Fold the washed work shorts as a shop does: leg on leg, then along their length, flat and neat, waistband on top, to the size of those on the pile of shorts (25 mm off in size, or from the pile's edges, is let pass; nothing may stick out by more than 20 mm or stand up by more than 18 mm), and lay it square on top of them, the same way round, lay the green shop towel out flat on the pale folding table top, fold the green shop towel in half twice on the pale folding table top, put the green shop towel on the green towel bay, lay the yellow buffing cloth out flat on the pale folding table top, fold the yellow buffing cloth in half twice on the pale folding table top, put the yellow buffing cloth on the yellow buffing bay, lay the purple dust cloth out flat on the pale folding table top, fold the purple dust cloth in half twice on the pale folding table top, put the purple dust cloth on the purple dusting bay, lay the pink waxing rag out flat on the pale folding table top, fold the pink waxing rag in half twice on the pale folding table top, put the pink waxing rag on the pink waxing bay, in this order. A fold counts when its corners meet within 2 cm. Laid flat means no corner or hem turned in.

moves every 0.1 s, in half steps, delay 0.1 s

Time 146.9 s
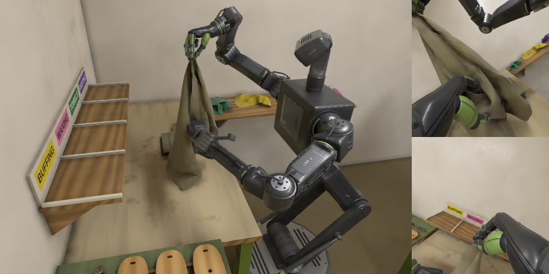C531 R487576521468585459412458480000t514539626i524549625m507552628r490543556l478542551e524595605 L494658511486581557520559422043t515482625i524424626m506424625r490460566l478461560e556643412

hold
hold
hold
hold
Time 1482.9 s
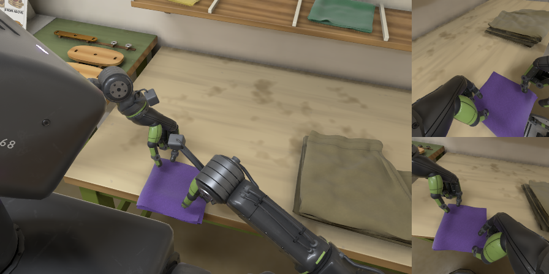C543 R497662374454588505552522583016t515525624i515569626m506544575r490540566l479540559e564637304 L481662403509587452427472437017t515475625i515431625m507456574r490460566l479461559e392626377

R506482494512488493500t500472500i500526500 L481482485512490489500t500528500i500475500
R508480492516486491500i500518500 L475478479513488487500i500482499
R510478492520482491500 L473476473517486485500
R508478494522480491500 L474478467519484483500i500497500
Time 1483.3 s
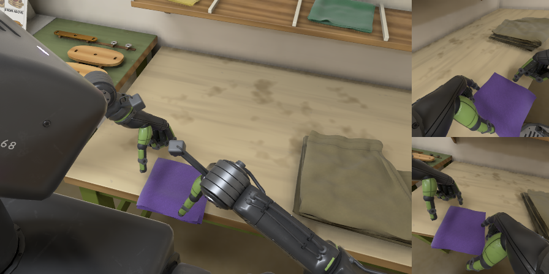C543 R499659373457590510545511589061t515495624i515599626m506544575r490540566l479540559e566636301 L477659400519590461431484429061t515505625i515402625m507456574r490460566l479461559e383627374

R506480494524480491500 L476480465519482481500e436508467
R504482492524480491500 L478484463519482481500
R502488492524480491500 L482490461521484483500
R498492492526482491500 L488496461523486483500
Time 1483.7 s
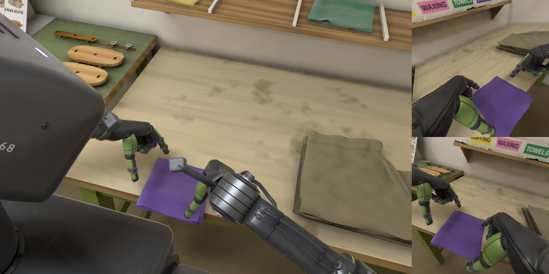C543 R500655372461590520531493595062t515494624i515599626m506544575r490540566l479540559e571633295 L473655393536591479440505420062t515506625i515401625m507456574r490460566l479461559e370630366

R494498492526486493500 L494500458523488483500
R488500493528490495500e502504468 L500500456525490485500
R486502493528490495500 L504500454527488487500
R484502493528490493500 L506500452527488485500
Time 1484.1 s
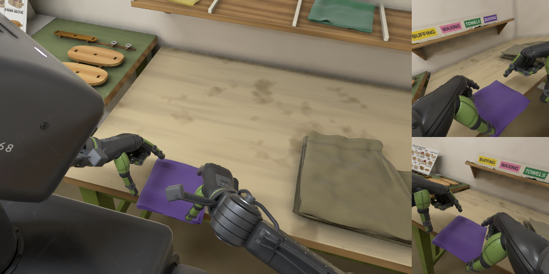C543 R499655371464587533520472594062t515494624i515599626m506544575r490540566l479540559e573633288 L472655385547588499449526418062t515506625i515401625m507456574r490460566l479461559e363636356

R486502491528490493500 L502502454527490485500
R487500489528490495500 L500502460527490487500
R491504484528496493500 L496504468529490489500
R495510482530502491500 L493510474531492488500
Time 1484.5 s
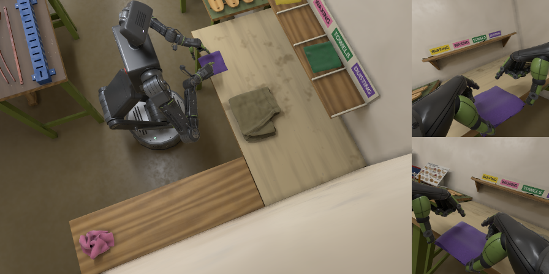C574 R512889474517581557576453545062t515494624i515599626m506544575r490540566l479540559e488869359 L503889496550580468414547484062t515506625i515401625m507456574r490460566l479461559e407881562

R481518492512506469500 L475518494512494469500
R480526491512506469500 L476526496512494469500e426522453
R479532492512506469500 L479532495513492468500
R481534492510506468500e428530498 L482536495515492469500e428520432
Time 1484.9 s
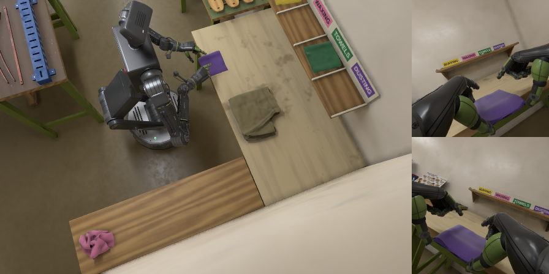C574 R508893472536570562565434538062t515494624i515599626m506544575r490540566l479540559e474876356 L498893495569569477428567485062t515506625i515401625m507456574r490460566l479461559e391887553

R486534492510508468500 L486536495513494470500
R491532496512508469500 L494534498513494470500e464512448
R497530500512508469500 L499534502512490472500
R502528504511510471500 L503528502511490471500
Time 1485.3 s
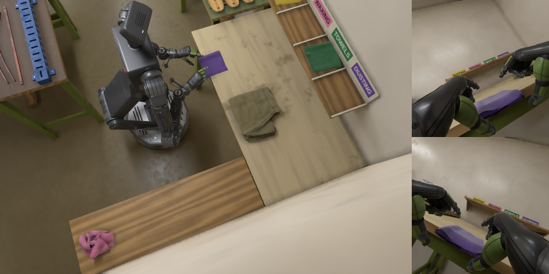C574 R506901470556552565547416527062t515494624i515599626m506544575r490540566l479540559e459884358 L496902495585552490447584489062t515506625i515401626m507456574r490460566l479461559e379891538

R507524505511510474500 L506524502510490472500
R508522503510510475500 L508520503508490474500
R509518501508508479500 L508516503508492479500
R508514503507506483500 L507512505507494483500
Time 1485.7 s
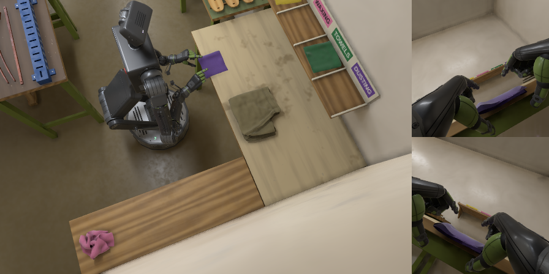C574 R507905471567538563534408519062t515494624i515599626m506544575r490540566l479540559e458887363 L497905495593537498463592491062t515506625i515401626m507456574r490460566l479461559e383892538

R505506503504504491500 L505508503504496491500
hold
L500500500500500500500
hold
hold
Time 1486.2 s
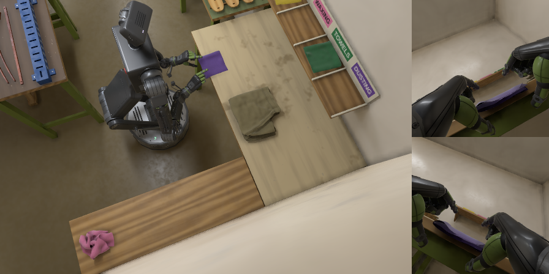C574 R508906471571532563529406516062t515494624i515599626m506544575r490540566l479540559e458889366 L498907496595531501469595493062t515506625i515401626m507456574r490460566l479461559e386894537

hold
R503500500
R504502501 L503500502
hold
L503500502
hold
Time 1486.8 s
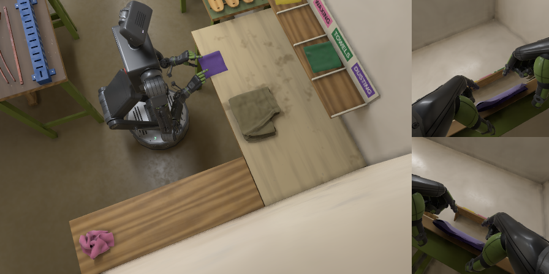C574 R509906471571532563529406516062t515494624i515599626m506544575r490540566l479540559e458889366 L499907496595531501469595493062t515506625i515401626m507456574r490460566l479461559e387894537

hold
R511498508 L514498505
R521498515 L529498508
R529498518 L534496511
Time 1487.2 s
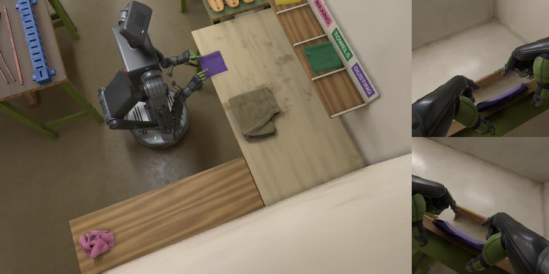C574 R511906473571532563529406516062t515494624i515599626m506544575r490540566l479540559e460890368 L501907497595531501469595493062t515506625i515401626m507456574r490460566l479461559e389894537

R528496515 L529496511
R525490513 L525490510
R521486508 L519484508
R512490504 L509488504
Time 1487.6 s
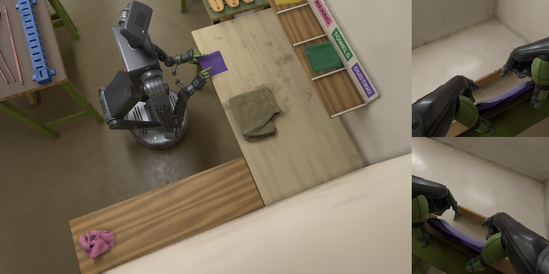C574 R516905475571532563529406516062t515494624i515599626m506544575r490540566l479540559e462890370 L507905499595531501469595493062t515506625i515401626m507456574r490460566l479461559e392895538

R504494501
R498490499 L500492500
R497484498 L498484499
R494480498 L496478499
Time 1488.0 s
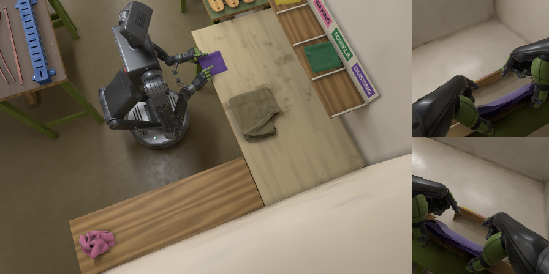C574 R517903475571532563529406516062t515494624i515599626m506544575r490540566l479540559e462890370 L507903499595531501469595493062t515506625i515401626m507456574r490460566l479461559e392895538

R493478500 L493476500
R493474500 L494474501
R494472498 L497476500
R498480499 L500486500
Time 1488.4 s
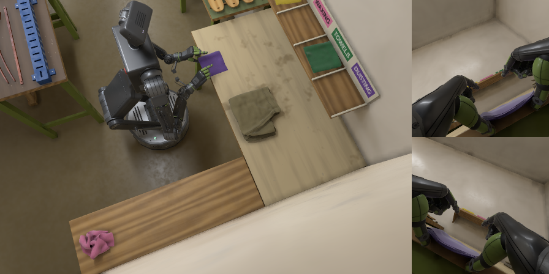C574 R515898475571532563529406516062t515494624i515599626m506544575r490540566l479540559e461890368 L506898499595531501469595493062t515506625i515401626m507456574r490460566l479461559e390894538

R500492500 L500494500
hold
hold
R500508500495496511500t500506500i500496500 L500508503496504512500t500495500i500506500e485500494
R502516501491492523500t500512500i500490500 L499514504491508523500t500489500i500512500
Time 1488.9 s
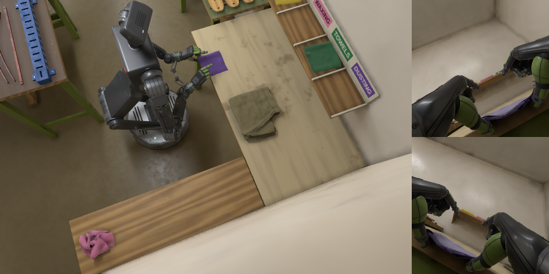C574 R515896475571532563529406516062t515494624i515599626m506544575r490540566l479540559e461889367 L506897499595531501469595493062t515506625i515401626m507456574r490460566l479461559e390894538

R500516500490490525500t500512500i500490499 L498514503489508526500t500490500
R499514502491492523500t500511500i500491499 L499512502490508525500t500491500i500510500
R499510502t500512500i500490500 L500508500t500491500i500511500
R502502501499498504500t500511500i500487500 Lt500491500i500511500
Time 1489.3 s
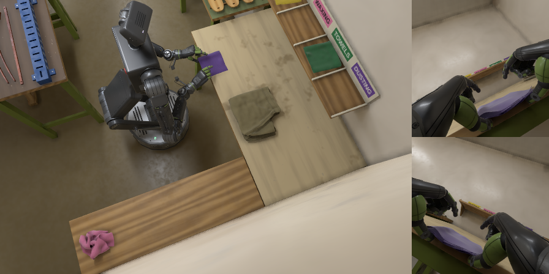C574 R514901475559549564544414524041t515509625i515586625m506544575r490540566l479540559e461888364 L506901499587549492451586489042t515493625i515416626m507456574r490460566l479461559e385894536

R502500501t500501500i500497500 Lt500491500i500504500
Rt500504499i501494499m500500498r500501499l500500499 Lt500497500i500501500
Rt500502500i500496500m500500499r500500501l500499501 Lt500499499i501506499m500500499r500500499
Rt500503500i500496500m500500501r500500501 Lt500498500i500504500m499500500r500499500
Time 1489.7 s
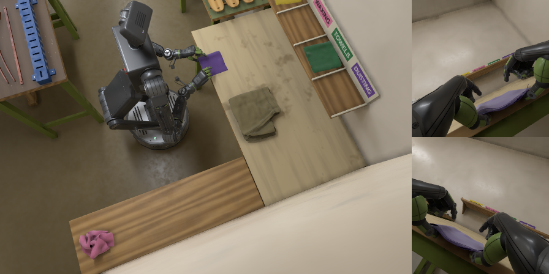C574 R515901475559549564545414525031t515515624i515578625m506544574r490540565l479540559e461888364 L505901499587549492451586489030t515485625i515423626m507456574r490460566l479461559e385894536

Rm500500501 Lt500496500i500502500r500499500
Rt500506499i500495499m500500499r500500499l500500499 Lt500497500i500502500r500500501
Rt500502500i500498500m499500500r500500499l500501500 L502500501499500502500t500493499i501508499m500500498r500500498l500500499
Rt500506499i500494499m500500499r500500498l500501499 Lt500498500i500499500m500500501r500501500l500501500
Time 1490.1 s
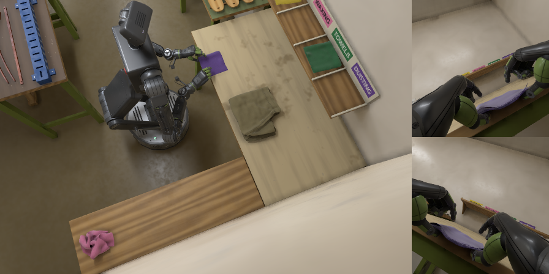C574 R515901475559549564545414525024t515519624i515573625m506544574r490540566l478539560e461888364 L505901499587549492451586489026t515482625i515427625m506456574r490459566l479461559e385894536

Rt500499501i500502501m500500501r500500501l501500500
Rr500500501 L500498500i499496500r500500501l500500501
hold
Rt500499500i500501500
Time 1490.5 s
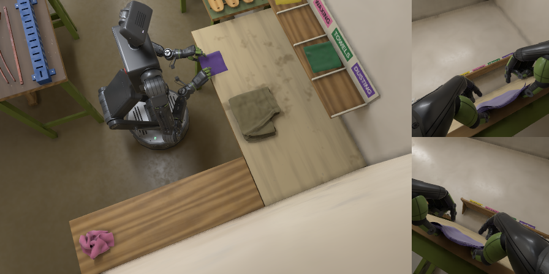C574 R515901475559549564545414525022t515521625i515573626m506543574r490540566l479539559e461888364 L506901499587549492450586488024t515480625i515426625m506456575r490460566l479461559e385894535

hold
R500500500t500507500i500494500 L500500500t500494500i500504500
R501502498t500506500i500495500 L498502499
R500504497t500506500i500494500 L498504499t500494499i500504500
R497504498t500505500i500494500 L498504499t500495500i500504500
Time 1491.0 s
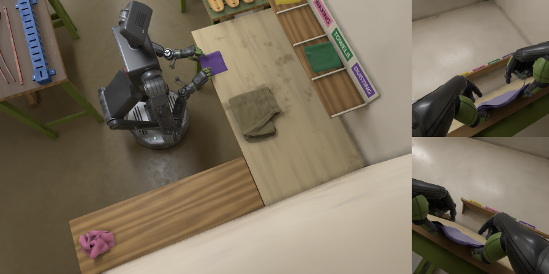C574 R515901475559549564545414525017t515525625i515570626m506543574r490540566l479539559e461887364 L505901499587549492450586488018t515476625i515429625m506456575r490460566l479461560e384894535

Rt500505500i500494500 L497504500t500496500i500504500
R498502499t500505500i500494500 L497504500t500497500i500504500
R498504499t500505500i500494500 L497504500t500496500i500504500
R497504500t500505500i501494500 L497504500t500496500i500504500
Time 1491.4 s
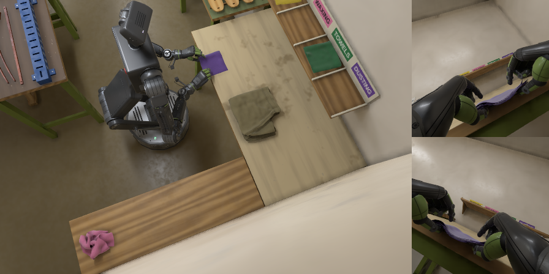C574 R514902474559549564545414524008t515530625i516563626m506543574r490540566l479539559e461887364 L505903499587549492450586488011t515471624i516433625m506456575r490460566l479461560e384894536

R497504500t500506500i501493500 L497504500t500496500i500504500
R497504498t500506500i501493500 L498504499t500496500i500504500
R497504498t500506499i501493499 L497504498t499496500i500505500
R496504499t500506499i501493498 L497504500t499496500i500505500
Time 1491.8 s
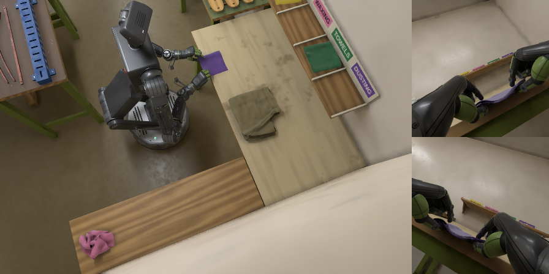C574 R513903474559549564545414525000t515537625i516555626m506544574r490540566l479539559e460887364 L504904499587549492450586488004t516466624i516438625m506456575r490460566l479461560e384893536

R496504499t500507500i501493498 L497504500t499495500i500505500
R497504500t499504499i500496499 Lt500495500i500505500
R500504500t500509497i501490497m500500499r500500499l500500499 L499502502t500495500i500505500
Rt501513495i502485495m500500497r500500497l500500497 Lt500494500i501506500
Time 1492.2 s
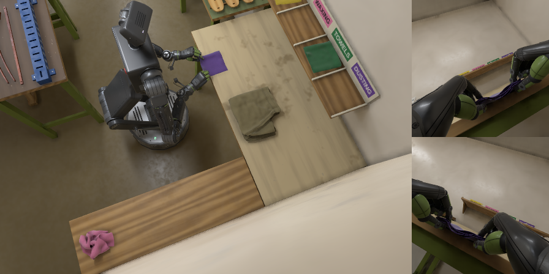C574 R513904474559549564545414525000t515538626i516555626m506544574r490540566l479539559e460887363 L504904498587549492450586488000t515461625i516443626m506456575r490460566l479461560e384893536

Rt501514495 L500500500t500493500i501507499
Rm500500497r500500497l501500497 Lt500492499i501509498
R500500500m500500497r500500497l501501498 Lt501492497m500500499
Rm500500497r500500497l501501498 Lt501486495i502515495m501500497r500500498l500500498
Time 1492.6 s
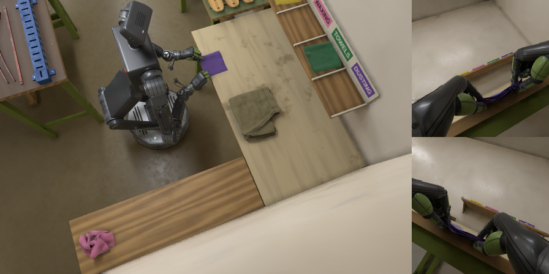C574 R513904474559549564544414524000t515537626i516552626m506544571r490540563l479539556e460887363 L503905498587549492450586488000t514461626i516444627m506456575r490460566l479461560e384893537

Rm500500497r500500497l500500498 Lt502483494i503517494r500500497l501500497
Rm500500497r500500497l500500498 Li503517494m500500497r500500497
Rm500500497l500500498 Lm500500497r500500497l501499497
Rm500500497r500501498l500501498 Lm500500497r500500497
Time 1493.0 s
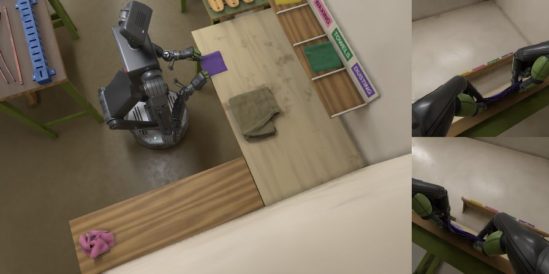C574 R513904474559549564544414524000t515537626i516552626m506544567r490540559l479540554e460887363 L503905498587549492450586488000t514461626i516445627m507456572r490460563l479461557e384893536

Rm500500497 Lm500500497r500500497l500500498
R502492501499500502500m500501498l500501499 L502492501m500500497r500500497l500500498
R505480503498500503500r499501499 L503480502499500502500m500500497l500500498
R509468504498500506500m500501499l500501499 L508466503497500505500m500500497r500499497l500499498
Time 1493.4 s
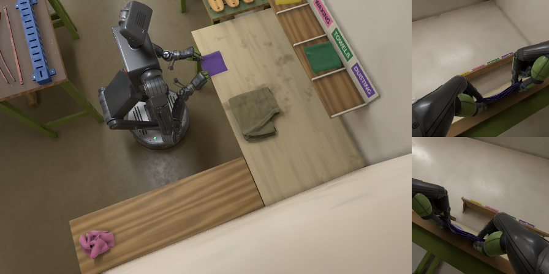C574 R513904474559549564545414525000t515537626i516552626m506544564r490541557l479541552e460887363 L503904498587549492450586488000t514461626i516445627m506456568r490460560l479460554e384893536

R514458505497502508500r500501499 L513458506497500508500m500500497l500499498
R517448507497502508500r500502499 L518448510497498508500
R522440511499502509500 L522442511495498507500m500499498r500499499l500499499
R526440511498500510500 L526440511494500508500l500499499
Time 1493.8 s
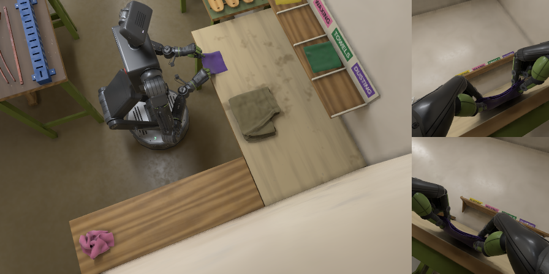C574 R515896475557553563549417526000t515537625i516552626m506545563r490542556l478542551e461887364 L506896500584553491446583486000t515461626i516445627m506456564r490459557l479459552e383894533

R534440511498500510500e556486507 L530440513494500508500r499499499
R538444512498502510500 L534442514496498509500r499499499
R538448515499502512500 L536446515495498511500
R538450515499500512500 L537450516493500510500r500499499e574482547
